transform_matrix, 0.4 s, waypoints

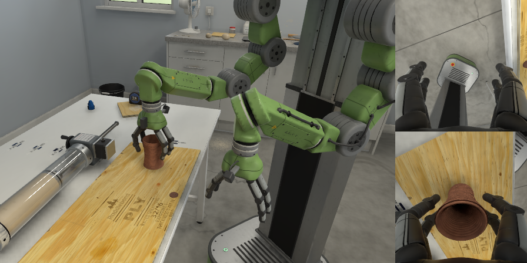R 440 -228 70, -1 0 -100, -50 87 1, 80, tips 18 -47 147, 18 49 147, -18 48 147, -18 -48 147. L 373 134 89, 0 0 -100, 42 -91 0, 126, tips 18 74 147, 18 -74 147, -18 -74 147, -18 74 147. Camera 780 540 567, -50 -74 -45, -84 54 5
right matrix: -0.868 -0.497 -0.008 0.440 -0.497 0.868 0.005 -0.228 0.004 0.008 -1.000 0.070; gripper: 0.080; thumb: 0.018 -0.047 0.147; index: 0.018 0.049 0.147; middle: -0.018 0.048 0.147; ring: -0.018 -0.048 0.147
left matrix: 0.908 0.420 0.001 0.373 0.420 -0.908 0.004 0.134 0.003 -0.003 -1.000 0.089; gripper: 0.126; thumb: 0.018 0.074 0.147; index: 0.018 -0.074 0.147; middle: -0.018 -0.074 0.147; ring: -0.018 0.074 0.147

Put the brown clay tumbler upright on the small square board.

right matrix: -0.868 -0.497 -0.004 0.440 -0.497 0.868 0.004 -0.228 0.001 0.006 -1.000 0.067; gripper: 0.075; thumb: 0.018 -0.044 0.147; index: 0.018 0.043 0.147; middle: -0.018 0.043 0.147; ring: -0.018 -0.043 0.147
